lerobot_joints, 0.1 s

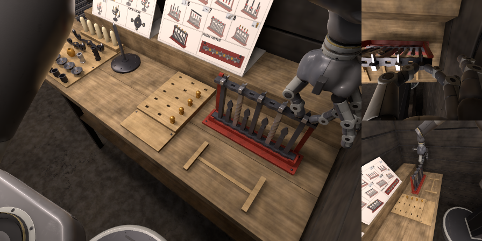R joints 15 47 -32 74 3 73 33, 610 -391 233, 2 -6 -100, -22 -97 6, 11, tips 0 -19 176, 30 96 176, 0 16 178, -30 95 175. Torso joints 834. Base. Camera 170 -303 668, 52 33 -79, 47 -88 -6
{"j1.pos": 15.3, "j2.pos": 47.0, "j3.pos": -32.0, "j4.pos": 74.3, "j5.pos": 3.0, "j6.pos": 73.2, "j7.pos": 33.4, "grip.pos": 7, "thumb_x.pos": 0.0, "thumb_y.pos": -18.7, "thumb_z.pos": 175.6, "index_x.pos": 30.3, "index_y.pos": 95.6, "index_z.pos": 176.3, "middle_x.pos": 0.0, "middle_y.pos": 15.8, "middle_z.pos": 178.1, "ring_x.pos": -30.3, "ring_y.pos": 95.3, "ring_z.pos": 175.5, "t1.pos": 834.0, "forward.pos": 0.0, "left.pos": 0.0, "turn_left.pos": 0.0}

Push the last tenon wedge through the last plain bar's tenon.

{"j1.pos": 15.1, "j2.pos": 46.3, "j3.pos": -32.5, "j4.pos": 73.8, "j5.pos": 2.2, "j6.pos": 74.9, "j7.pos": 33.6, "grip.pos": 10, "thumb_x.pos": 0.0, "thumb_y.pos": -18.7, "thumb_z.pos": 174.6, "index_x.pos": 30.3, "index_y.pos": 97.6, "index_z.pos": 175.3, "middle_x.pos": 0.0, "middle_y.pos": 16.8, "middle_z.pos": 178.1, "ring_x.pos": -30.3, "ring_y.pos": 97.3, "ring_z.pos": 174.5, "t1.pos": 834.1, "forward.pos": 0.1, "left.pos": 0.0, "turn_left.pos": 0.0}
